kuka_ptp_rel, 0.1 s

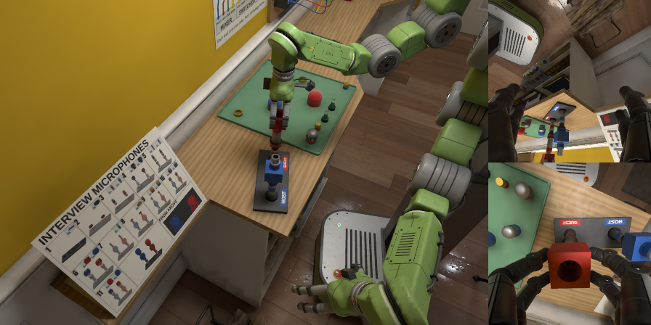R joints -28 3 49 62 115 153 48, 485 19 228, 0 0 -100, -9 100 0, 46, tips 19 -31 146, 18 31 146, -18 31 146, -18 -31 146. L joints 69 -6 56 51 135 161 -100, 304 503 181, 26 -43 -87, 85 52 0, 126, tips 18 74 147, 18 -74 147, -18 -74 147, -18 74 147. Torso joints 841. Base. Camera 435 830 946, 12 -64 -76, -98 -20 0

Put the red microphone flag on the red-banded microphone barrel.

R: PTP_REL {A1 0.02, A2 0.10, A3 -0.35, A4 0.15, A5 0.23, A6 -0.27, A7 0.21}
R: GRIP(31.0)
